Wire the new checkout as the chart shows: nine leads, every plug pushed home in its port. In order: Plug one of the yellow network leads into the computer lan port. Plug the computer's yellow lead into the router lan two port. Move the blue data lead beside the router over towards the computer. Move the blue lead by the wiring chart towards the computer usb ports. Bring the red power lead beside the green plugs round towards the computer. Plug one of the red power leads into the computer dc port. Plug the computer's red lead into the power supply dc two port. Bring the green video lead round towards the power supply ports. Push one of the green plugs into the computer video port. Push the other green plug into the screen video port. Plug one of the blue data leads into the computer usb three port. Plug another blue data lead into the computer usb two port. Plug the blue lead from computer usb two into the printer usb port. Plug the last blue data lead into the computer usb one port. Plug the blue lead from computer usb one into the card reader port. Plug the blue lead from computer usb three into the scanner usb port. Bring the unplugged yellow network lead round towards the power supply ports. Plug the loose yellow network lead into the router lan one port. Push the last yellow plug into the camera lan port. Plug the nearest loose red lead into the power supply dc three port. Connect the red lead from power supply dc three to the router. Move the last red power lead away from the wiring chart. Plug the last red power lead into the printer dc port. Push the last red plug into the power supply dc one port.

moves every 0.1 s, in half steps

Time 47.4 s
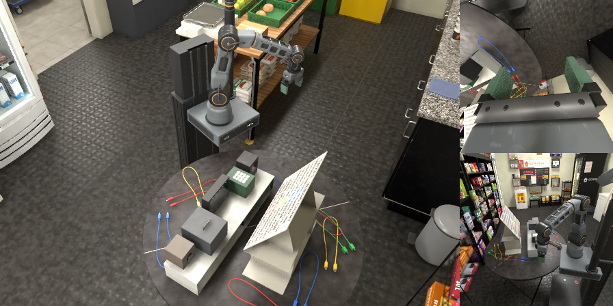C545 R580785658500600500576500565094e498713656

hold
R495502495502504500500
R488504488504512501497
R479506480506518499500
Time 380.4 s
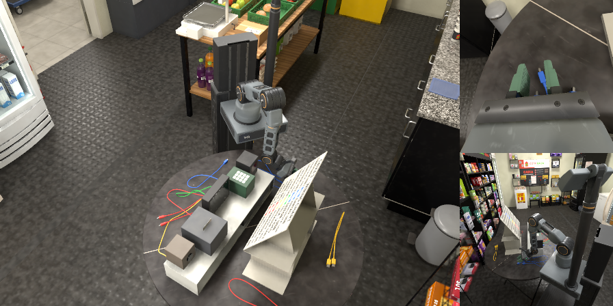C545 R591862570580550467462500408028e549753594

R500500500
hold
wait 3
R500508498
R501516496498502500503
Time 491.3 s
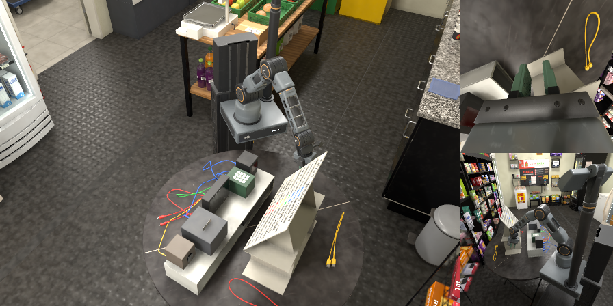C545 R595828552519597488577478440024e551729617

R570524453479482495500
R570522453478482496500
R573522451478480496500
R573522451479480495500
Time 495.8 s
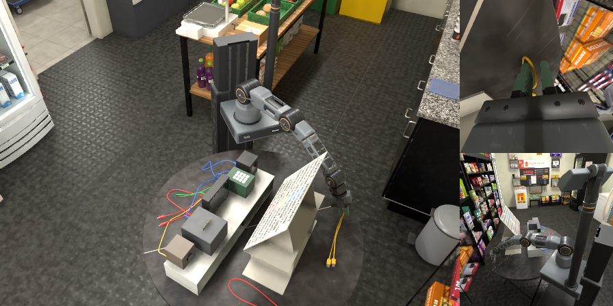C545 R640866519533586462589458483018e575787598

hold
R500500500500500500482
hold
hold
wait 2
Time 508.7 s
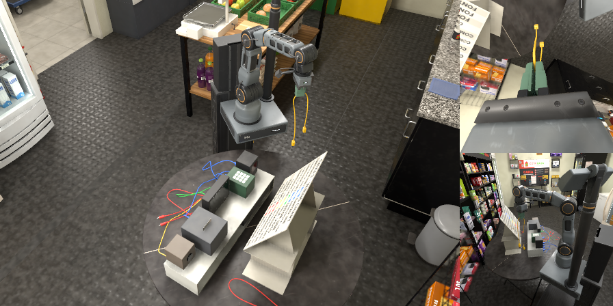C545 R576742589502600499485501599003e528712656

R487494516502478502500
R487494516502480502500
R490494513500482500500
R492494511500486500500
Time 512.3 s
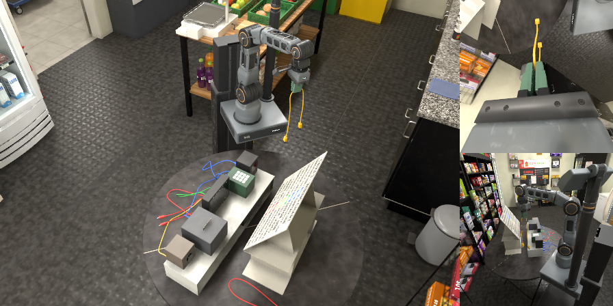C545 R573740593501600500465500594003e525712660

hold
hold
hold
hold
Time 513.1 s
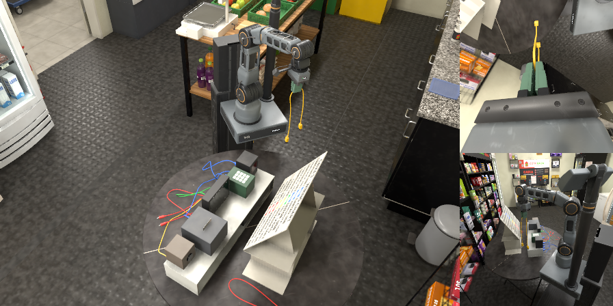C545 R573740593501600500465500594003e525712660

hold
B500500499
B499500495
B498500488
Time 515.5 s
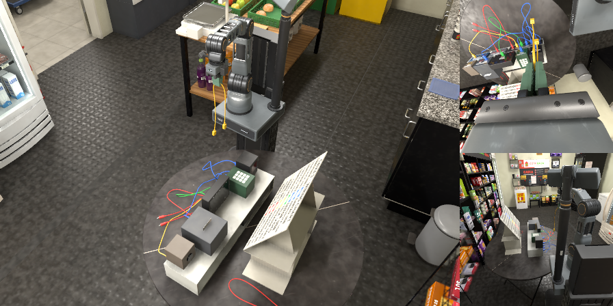C545 R485741605501600499560500580003e515712681

B489501425
B490501429
B490501432
B491501437
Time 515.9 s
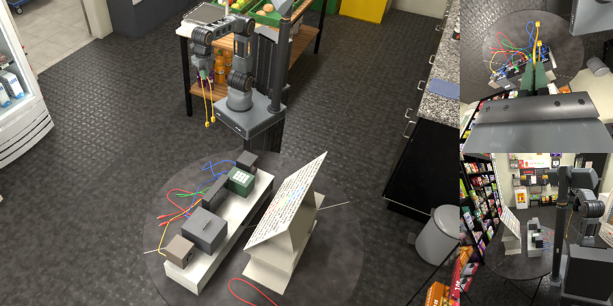C545 R470740619501600499576500565003e516712687

B492501442
B493501447
B493501454
B494501460
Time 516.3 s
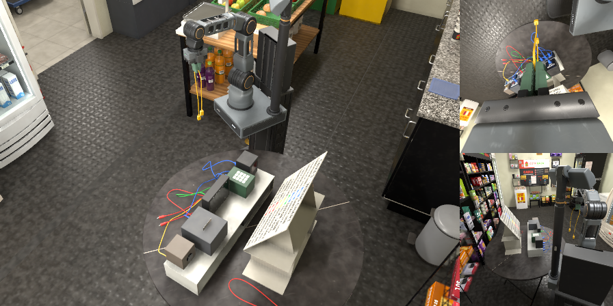C545 R461740631500600499585500552003e517712691

B495501466
R500500498 B496501471
B497501479
B498501486
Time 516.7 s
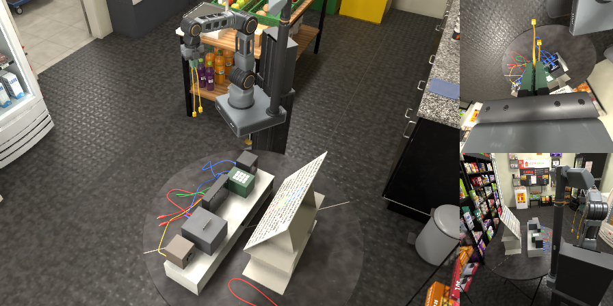C545 R458740638500600499589500546003e518712693

B499501493
B505501498
B517501502
R496500497 B531501502
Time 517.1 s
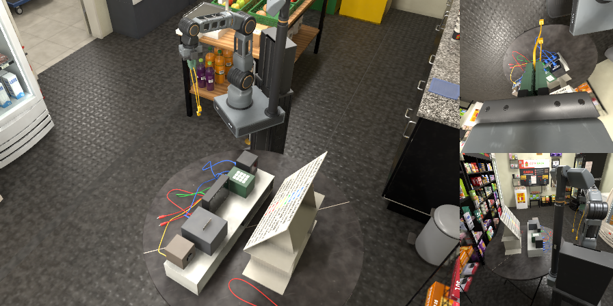C545 R454740635500600499589501546003e516712691

B543500499
B551500498
B554500501
B552500502
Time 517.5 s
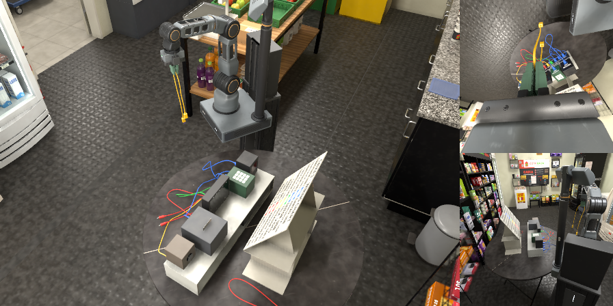C545 R434740624500600499588500547003e497712682

B547500502
B535500501
B521500499
hold
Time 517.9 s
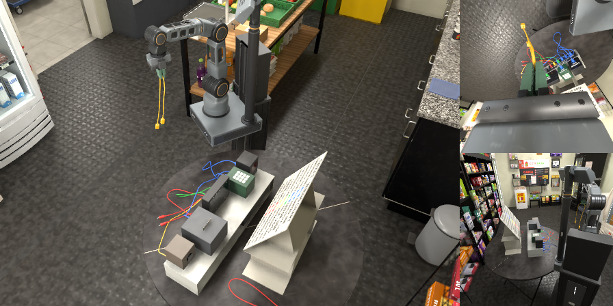C545 R423740617501600499588500547003e483712674

B501500500
B501500503
B503500503
B504500502
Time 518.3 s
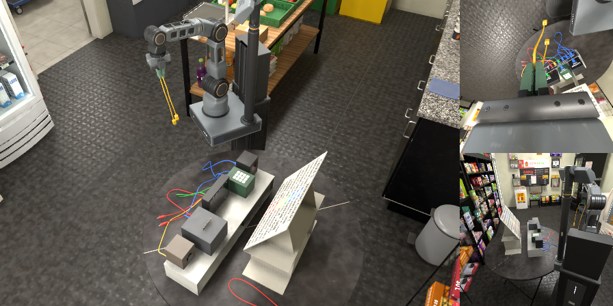C545 R422740617500600499588500547003e482712674

B504500502
B505500501
B506500501
B507500501
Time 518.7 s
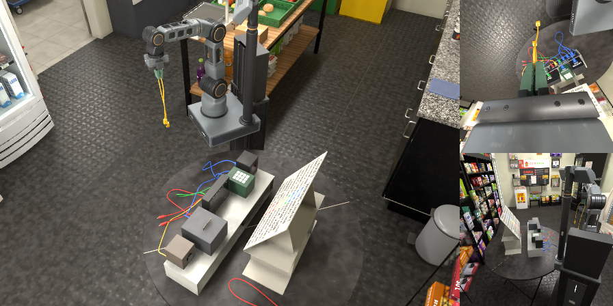C545 R420740616500600499588500548003e480712673

B508500501
B509500500
B509500500
B510500500
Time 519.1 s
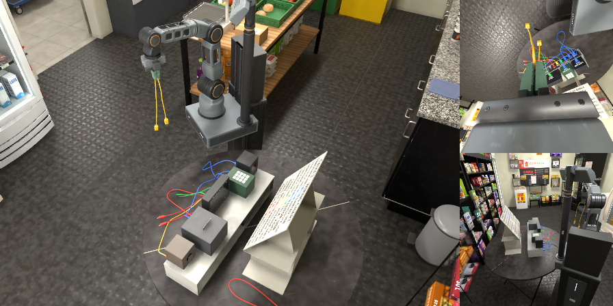C545 R417740614500600499588500548003e476712671

B510500500
B510500501
B511500501
B511500501
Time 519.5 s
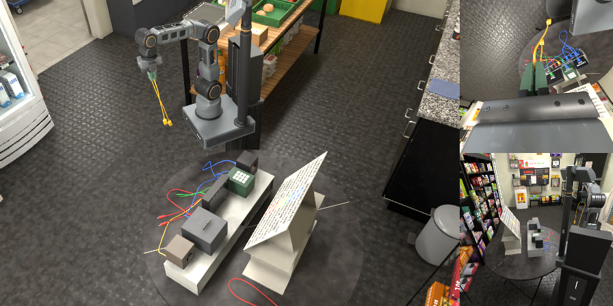C545 R413740611500600499588500548003e472712668

B510500501
B510500501
B510500501
B510500501
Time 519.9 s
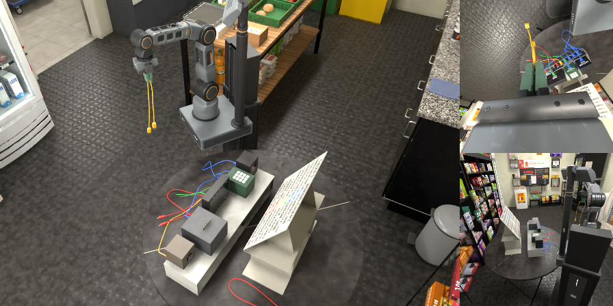C545 R409740609500600499588500548003e468712666

B510500501
B509500501
B508500501
B507500501
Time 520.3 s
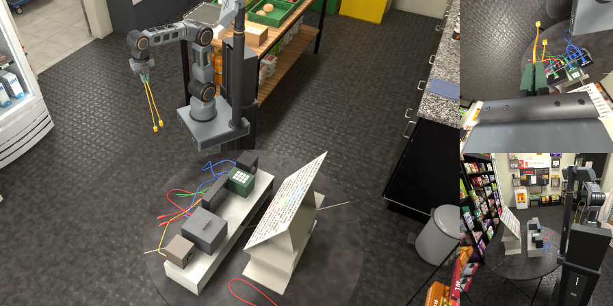C545 R406740607500600499587500549003e465712664

B506500501
B506500500
B505500500
B504500501
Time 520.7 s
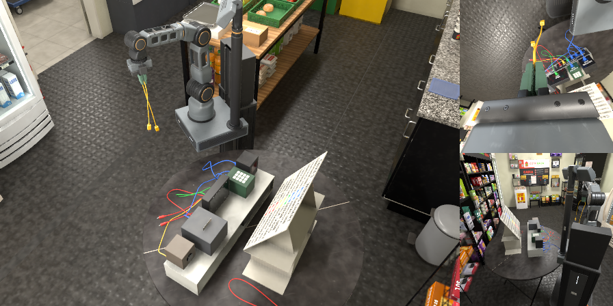C545 R404740605500600499587500549003e463712663

B503500501
B502500501
hold
hold
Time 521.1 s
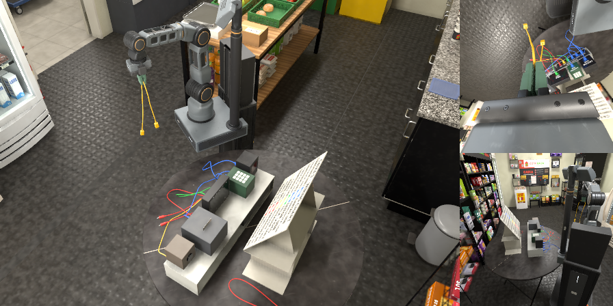C545 R403740605500600499587500549003e462712663

B501500500
hold
B501500500
B501500500
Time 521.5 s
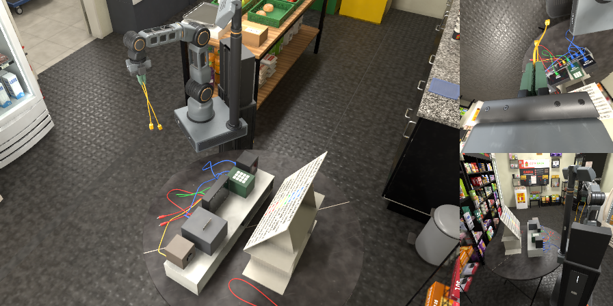C545 R403740605500600499587500549003e461712662

B502500500
B502500500
B503500500
B503500500
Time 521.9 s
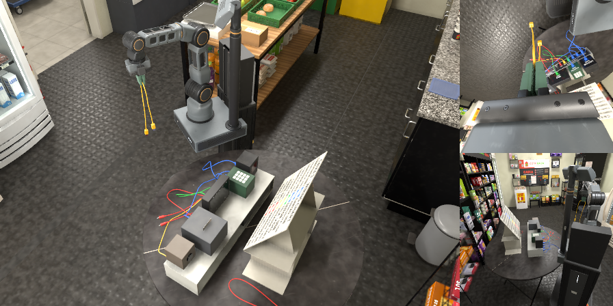C545 R402740604500600499587500549003e461712662

B503500501
B503500501
B504500500
B504500500
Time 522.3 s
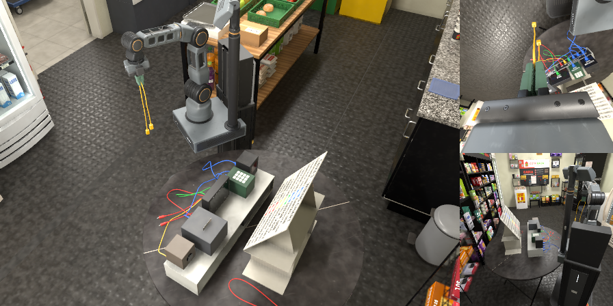C545 R401740603500600499587500549003e459712661

B504500500
B504500500
B505500501
B505500501
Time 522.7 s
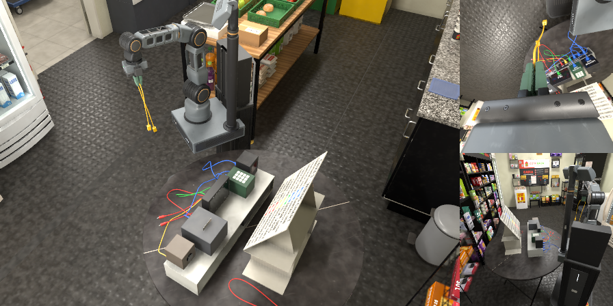C545 R399740602500600499587500549003e458712660

B505500501
B505500500
B505500500
B505500500
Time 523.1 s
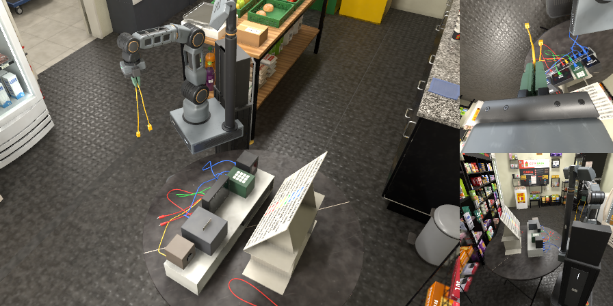C545 R397740601500600499587500549003e456712659

B505500501
B505500501
B505500501
B506500500
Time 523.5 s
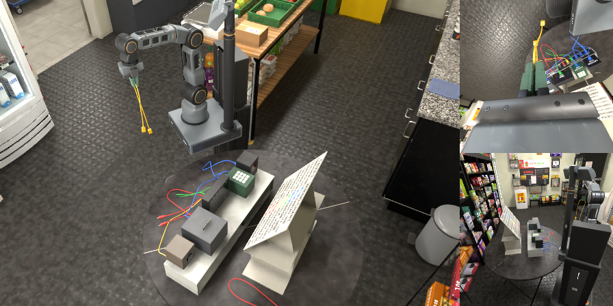C545 R395740600500600499587500549003e454712658

B506500500
B505500500
B505500501
B505500501
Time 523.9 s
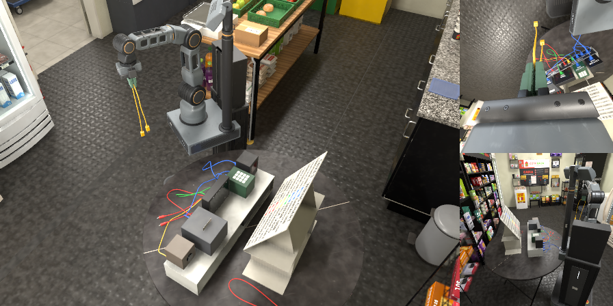C545 R393740599500600499587500549003e452712657

B505500500
B505500500
B504500500
B504500501
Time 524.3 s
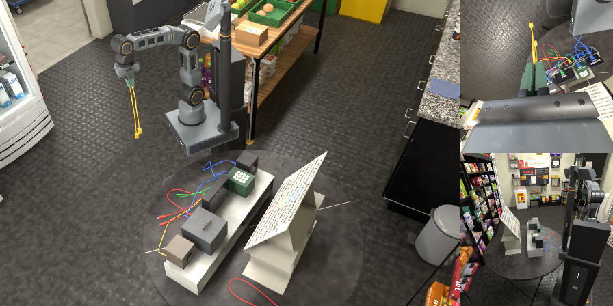C545 R392740598500600499587500550003e450712656

B504500501
B504500501
B504500500
B504500500
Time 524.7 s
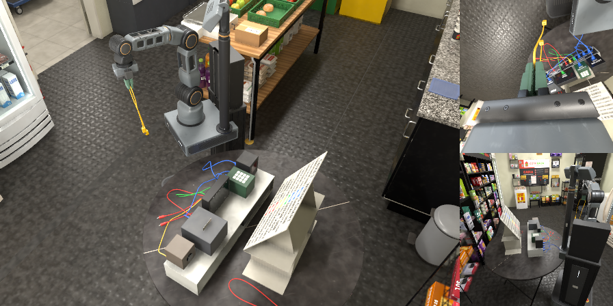C545 R390740597500600499587500550003e448712655

B503500500
B502500500
B502500500
B502500501
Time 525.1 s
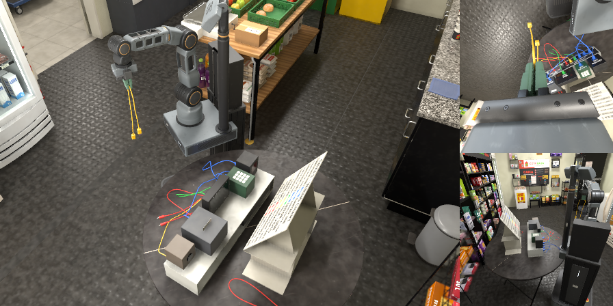C545 R389740596500600499587500550003e447712654

B502500501
B502500500
hold
hold
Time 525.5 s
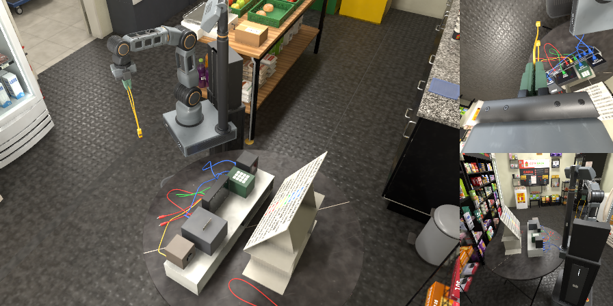C545 R389740596500600499587500550003e447712654

hold
B504500501
B515500502
B530500503
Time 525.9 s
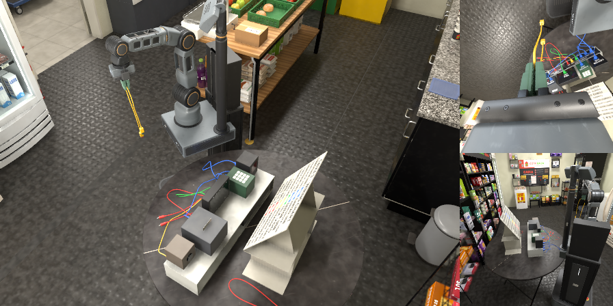C545 R386740594500600499586501550003e444712653

B543500503
B551500504
B555500505
B554500506
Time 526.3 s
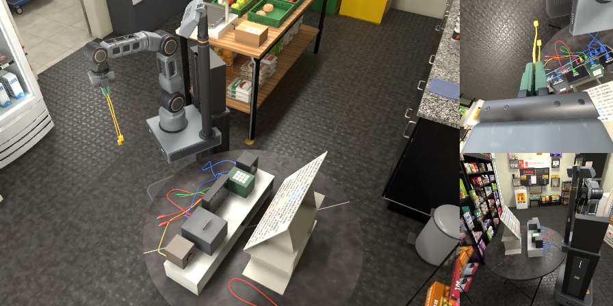C545 R366740581500600499586500551003e426712642

B547500505
B535500504
B521500503
hold
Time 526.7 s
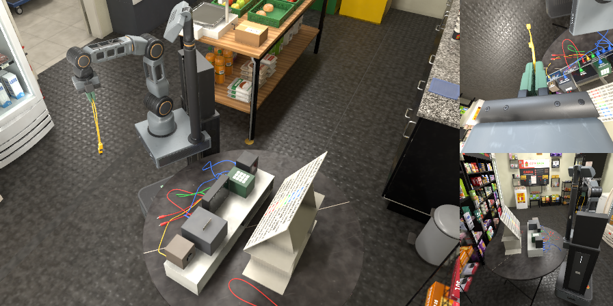C545 R355740573501600499585500552003e412712633

hold
B501500499
B503500500
B504500500
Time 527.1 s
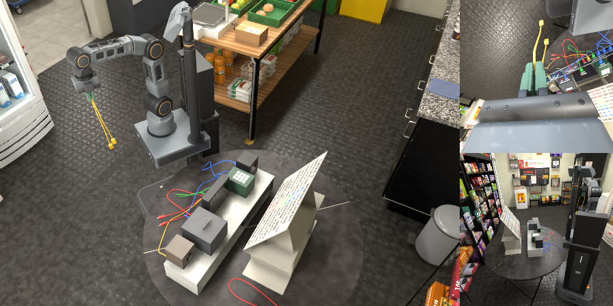C545 R355740573500600499585500552003e411712633

R502500500 B505500500
B505500501
B506500501
B507500501
